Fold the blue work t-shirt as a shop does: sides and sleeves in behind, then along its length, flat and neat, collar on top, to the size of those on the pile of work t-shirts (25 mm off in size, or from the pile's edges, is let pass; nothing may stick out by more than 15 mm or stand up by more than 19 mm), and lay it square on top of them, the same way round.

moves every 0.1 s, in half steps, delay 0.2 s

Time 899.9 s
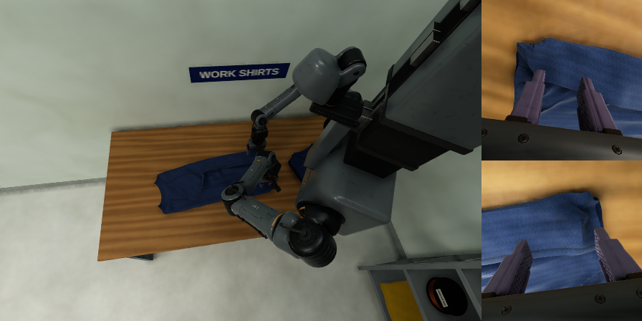C563 R548798416500600500597500525076e599691455 L562799364500600500403500474055e516705312

R491518499 L492516497
R496518500 L496518500
R500520500 L498520501
R502522499 L502520499
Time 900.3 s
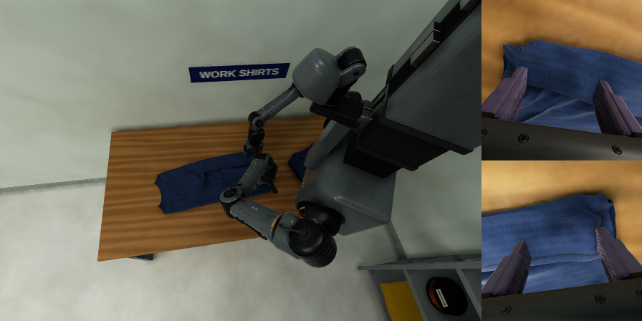C563 R546802415500600500597500525079e597693453 L560802363500600500403500474079e516706311

R500522500 L502520499
R500520500 L500520500
R500518500 L498520501
R500518500 L500518500
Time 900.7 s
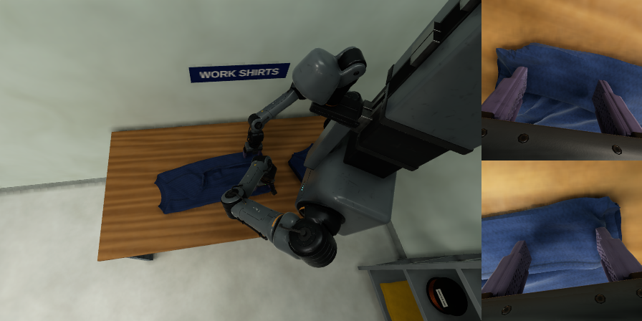C563 R546807415500600500597500525079e596695451 L560807363500600500403500474079e517707310

R500516500 L502514499
L500508500
R500502500
hold
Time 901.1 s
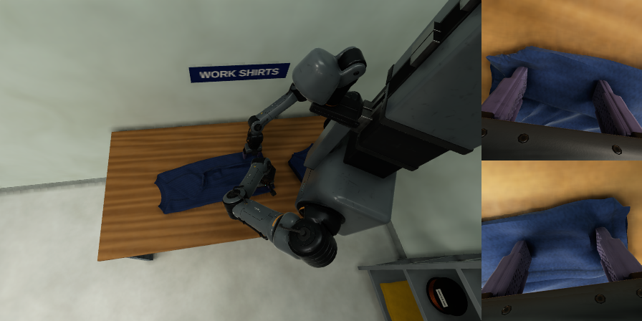C563 R546810415500600500597500525079e596697450 L559810363500600500403500474079e518708310

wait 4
R498500501 L499500498
hold
hold
hold
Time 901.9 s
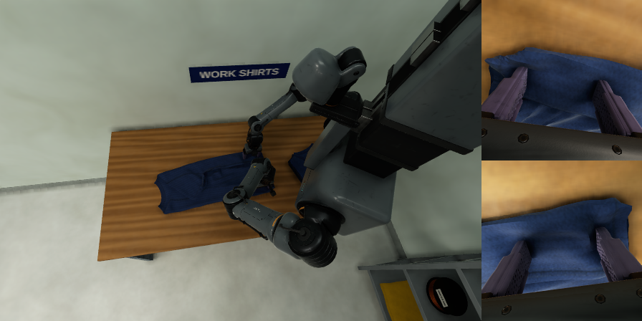C563 R546811415500600500597500525079e596697450 L559810363500600500403500474079e518708310

hold
R500500496 L499500503
R501500493 L498500505
R503500492 L499500507
R503500490 L499500507
R503500490 L499500509
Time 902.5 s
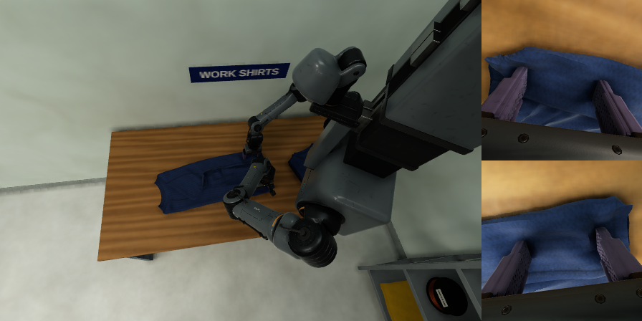C563 R546810415500600500597500525079e596697450 L559810364500600500403500474079e519708311

R502500488 L497500510
R503500490 L497500510
R503500490 L497500510
R502500488 L497500510
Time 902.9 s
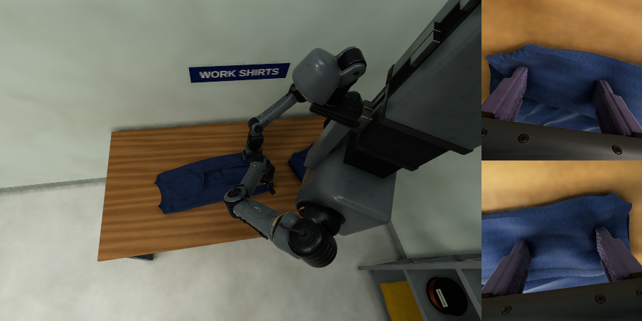C563 R546810412500600500597500525079e595698449 L559811366500600500403500474079e519708312

R502500488 L499500509
R503500490 L499500507
R503500490 L499500507
R503500490 L497500508e499492507
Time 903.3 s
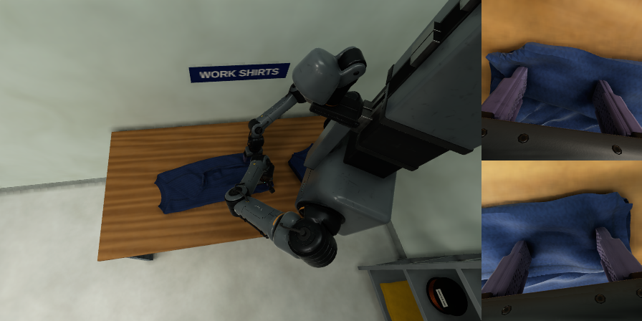C563 R547810410500600500597500525079e595698449 L558811367500600500403500474079e520707313

R501500493 L498500505
R501500497
L500500500
L500500500
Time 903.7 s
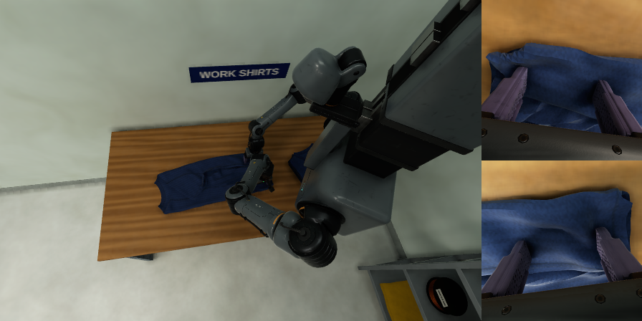C563 R547810408500600500597500525079e595699449 L558811369500600500403500474079e520707314

hold
L500498500
R502490499 L500490500
R503480501 L500480500
R501474502 L501474502
R500472500 L501472502502500499500
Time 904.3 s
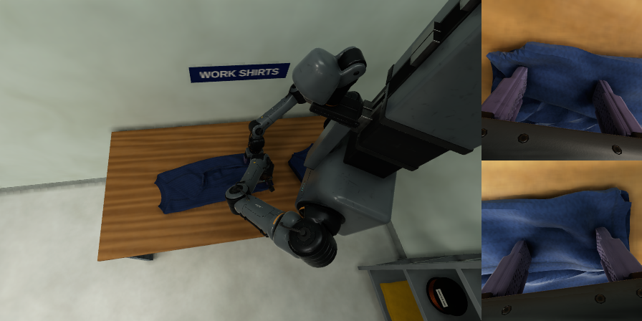C563 R548809408500600500597500525079e596698450 L558809369500600500403500474079e519706314

R498472501501500502500 L500472500
R500476500 L500476500
R500484500 L500484500
R496492502 L497492499
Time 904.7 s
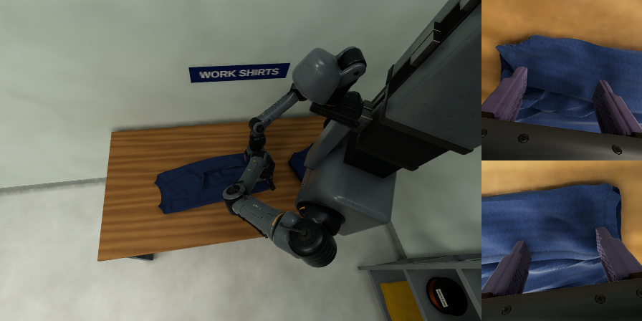C563 R548803409499600500597501525079e597695451 L558803369500600501403500474079e517704314

R489496500 L490496496
R484498498 L484498493
R474498495 L477498490
R468498496 L471498488
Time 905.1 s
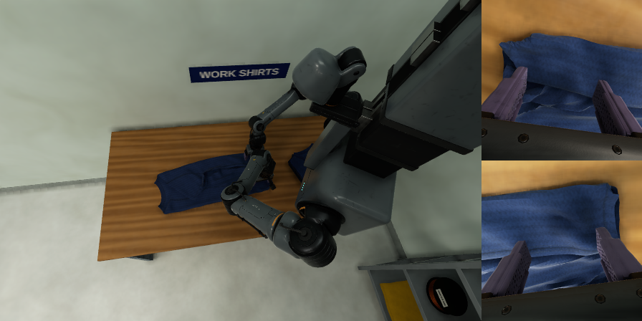C563 R546801409499600500597501525079e596695451 L557801368500600500403500474079e515704312

R460498497 L463498485
R455498497e460502486 L459498484
R450498494 L454498482e470484480
R448498495 L451498481
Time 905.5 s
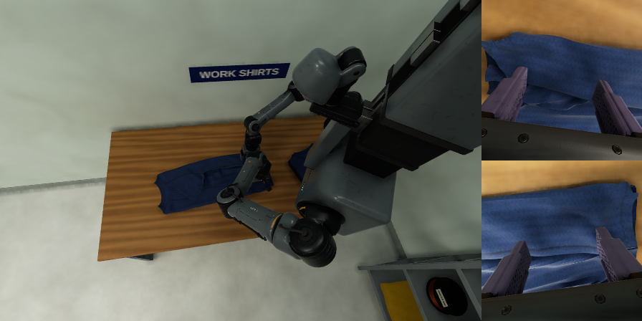C563 R539801408499600500597501525079e589696449 L550801366500600500403500474079e510702308

R446498494 L449500482
R446498494 L450500479
R448500493 L451500481
R450500494 L452500483
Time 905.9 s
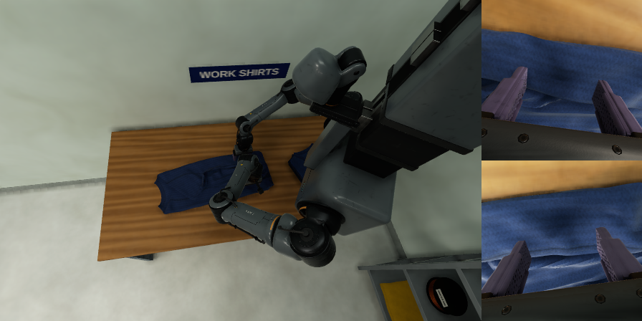C563 R527800407499600500597501525079e580697444 L539800361500600500403500474079e504699302

R455498495 L457500485
R460498497 L462498485
R466500497 L468500490
R471500497 L473500492
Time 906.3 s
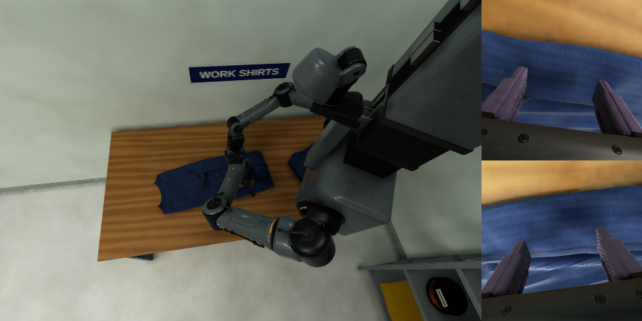C563 R516800405499600500597501525079e572697439 L529800358500600500403500475079e500697297

R480504498 L480504493
R484508498 L483510496
R488518498 L488518496
R488524498 L490524496
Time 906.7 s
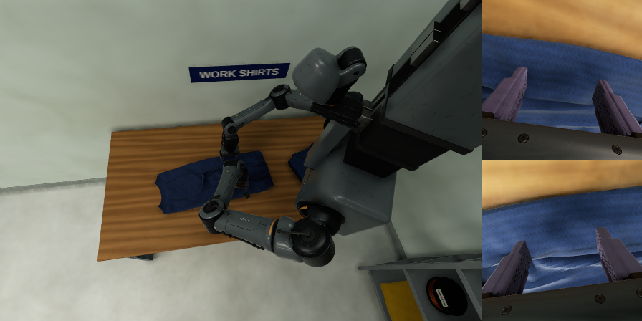C563 R511801405500600500597500525079e568697435 L523801356500600500403500474079e498696295

R491528499 L492528497
R493528499 L493528499e507506508
R494526500 L496526500
R496522500 L496522500
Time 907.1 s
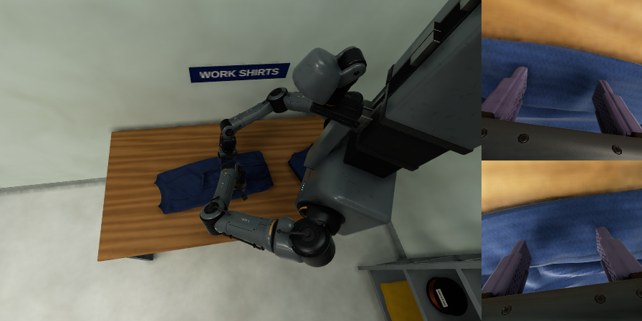C563 R508806404500600500597500525079e566699431 L521806355500600500403500474079e500698295

R497514499 L497512499
hold
hold
hold
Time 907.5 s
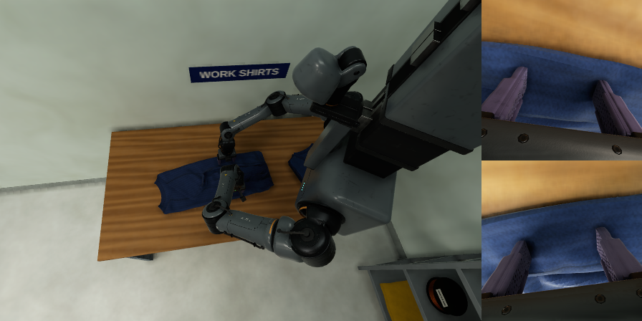C563 R507810404499600500597500525079e565701429 L520810355500600500403500474079e501699296

hold
R501500497
R500500496 L499502503
R501500493 L500502504
R503500492 L500500504
R503500492
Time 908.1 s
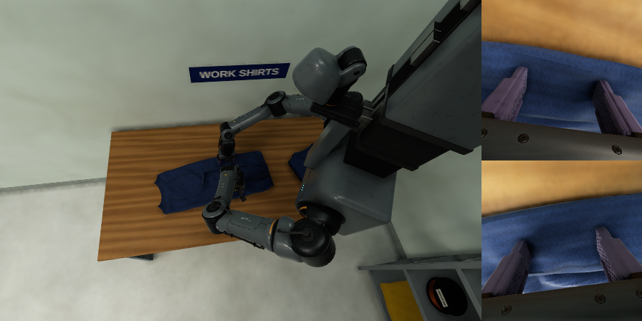C563 R507810404499600500597501525079e565701429 L520810355500600500403500474079e501699296

R503500490 L500500504
R503500490 L498500505
R503500490 L498500505
R501500493
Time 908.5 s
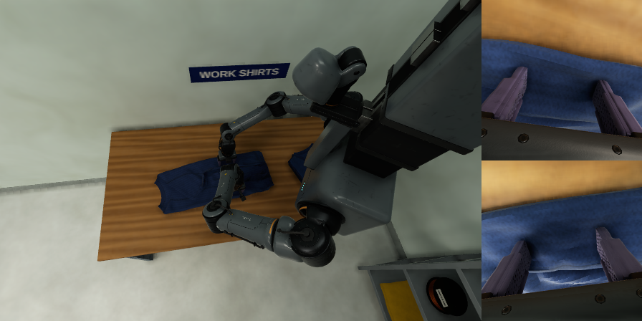C563 R508810402499600500597501525079e565701429 L520810356500600500403500474079e501699297

R501500493 L500500504
R501500493
R501500493 L501500502
hold
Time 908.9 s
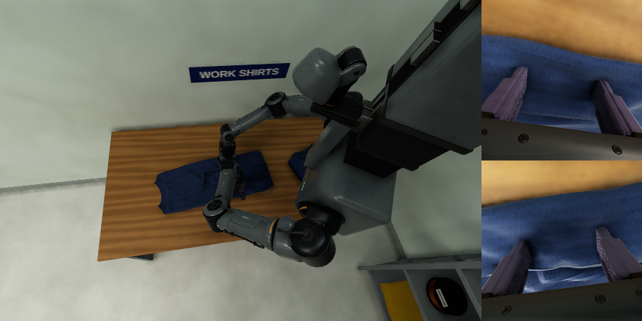C563 R509810400499600500597501525079e565701428 L520810357500600500403500474079e501699298

hold
hold
hold
R500488500500500500497 L500488500500502500497
R503476501500500500495 L501474502500502500494
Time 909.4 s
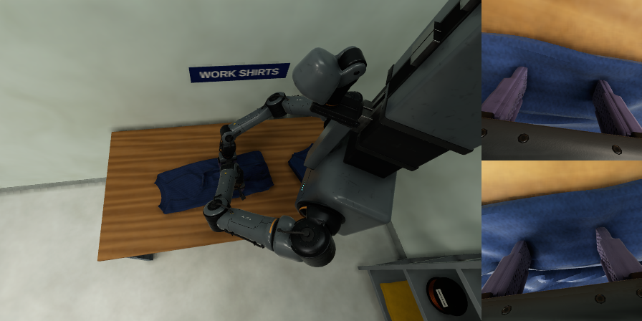C563 R509810399499600500597501525079e565702428 L520810357500600500403500474079e502699298

R501468502 L502468504
R503466501501502497490 L503468501
R505468502 L503470501498500501495
R505474502 L505472502498500501495
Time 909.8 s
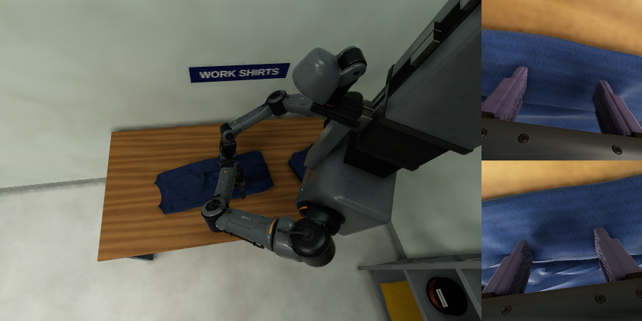C563 R509805400499600500597501525069e566699431 L520805358500600501403500475073e499697296

R510480504 L513480505
R515486505500500500495 L515486505500500500496
R524488505 L522488506
R529490508500500500496 L529488508500500500496e504498516
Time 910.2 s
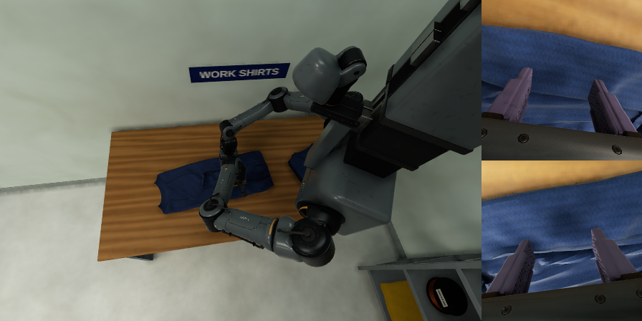C563 R511799400500600501597500525064e568698435 L522799358500600500403500475064e498695297

R537490511 L539490510e508500520
R544490512500500500496 L544490512500500500496
R551490514 L550490512
R555492514497500499496 L555492514500500500496
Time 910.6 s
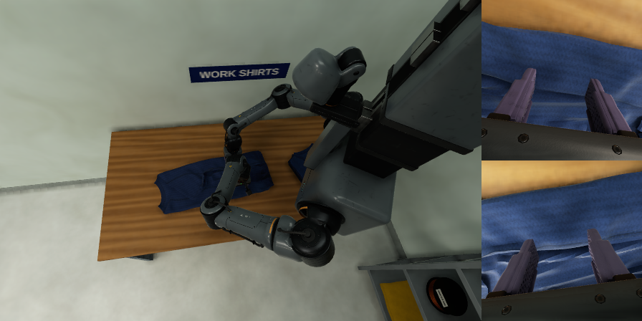C563 R518797402500600501597500525056e574697440 L529797360500600500403500475056e500696301

R556494516 L558494515
R557494518500500500496 L558494515500500500496
R559494517e543484530 L558494515
R558496515500500500497 L560496514500500500496
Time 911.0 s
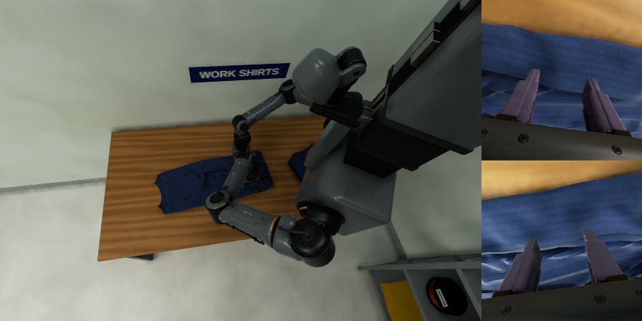C563 R530795406500600500597500525048e585695447 L541795363500600500403500475048e505698306

R556498516 L555496514
R553498513499500498496 L552498511500500500497
R547498513 L548500511e528504527
R542502513 L541500511
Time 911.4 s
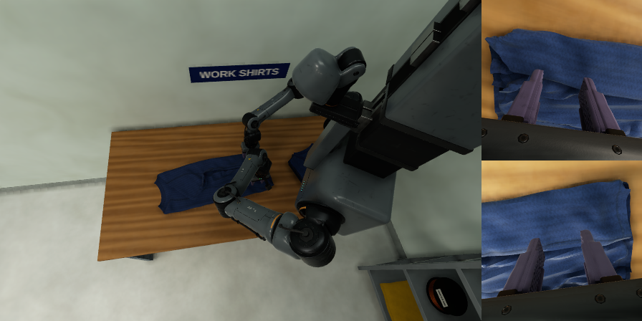C563 R543794409500600500597500525041e594692453 L553794367500600500403500475041e512701312

R538506513 L537502511
R534508510500500500496 L536508509500500500495
R532510509 L533510508
R530512509 L529512508
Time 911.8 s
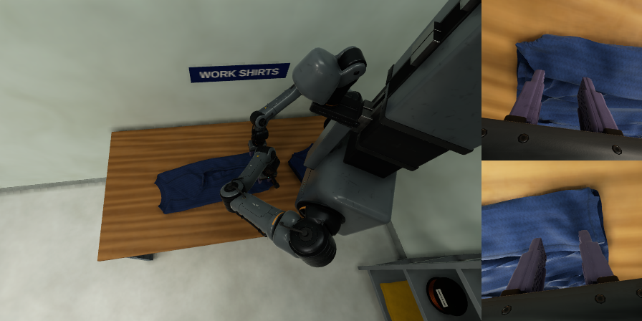C563 R551795412500600500597500525037e602690455 L563794369500600500403500475036e518702317

R525512509 L526512506
R522510506 L519512505
R512506504 L512506504
R503502501500500500503 L503502501500500500503
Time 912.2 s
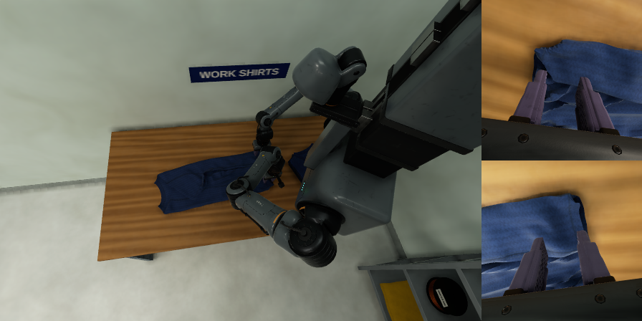C563 R558797414500600500597499525037e606689457 L569797370500600500403500475036e522704319

hold
hold
hold
R500500500500500500503 L500498500500500500503
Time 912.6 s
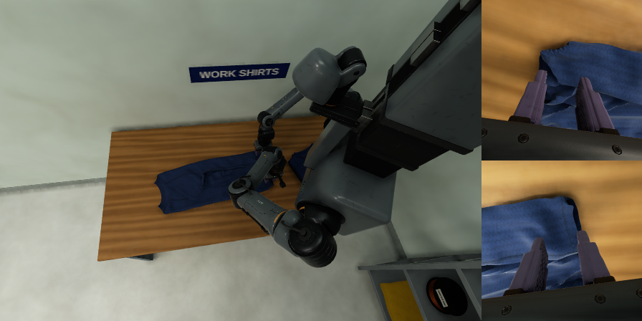C563 R559798414501600500597499525037e607689457 L570798371500600500403500475036e523704319

R499500498500500500495 L500498500500500500503
L500500500500500500503
R500500500 L500502500500500500503
R501500502500500500505 L500500500500500500495
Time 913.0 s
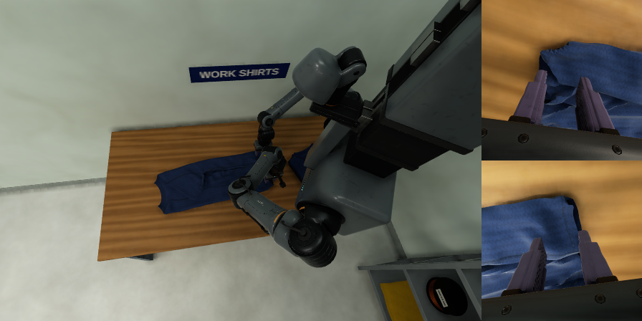C563 R559798414501600500597499525040e607689457 L570797371500600500403500476039e523704319

hold
R500500500
L500500500500500500505
hold
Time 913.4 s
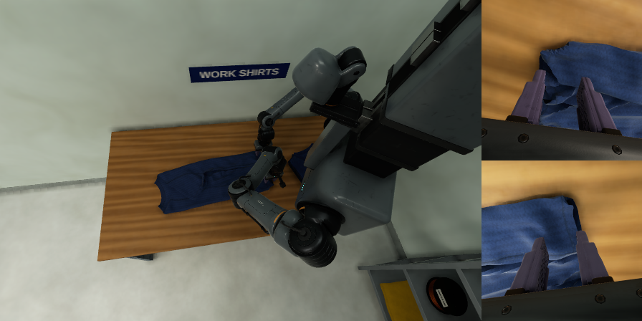C563 R559798414501600500597499525035e607689457 L570797371500600500403500476038e523704319

hold
R500504500 L502506499
R500510500 L501510497
R500514500501498502500 L500512496
R501514502 L500514496499498498500
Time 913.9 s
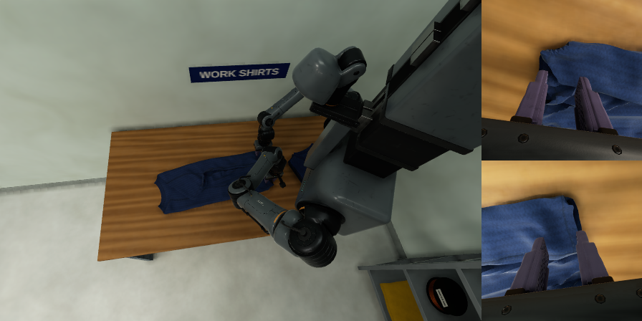C563 R559798414501600500597499525035e606690456 L570798371500600500403500475034e523705319

R501516502 L501516497
R501518502 L501518497
R500518500 L501520497
R500520500 L502520499
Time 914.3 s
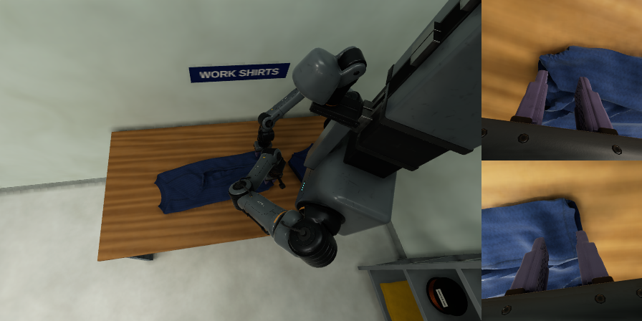C563 R559802414500600501597500525035e606691455 L570802370500600500403500475034e524706318

R500520500 L500518500
R500520500 L500518500
R500520500 L500520500
R500520500 L500520500
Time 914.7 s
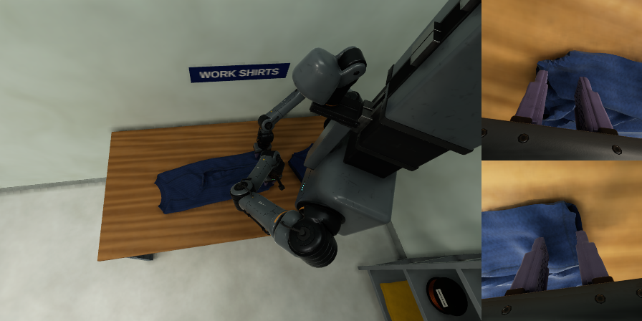C563 R559806414500600501597500525035e606693454 L570806370500600500403500475034e526707318

R500516500 L500518500e510512494
R498514501 L500516500e511514491
R500514500 L500514500e508510494
R500512500 L500512500
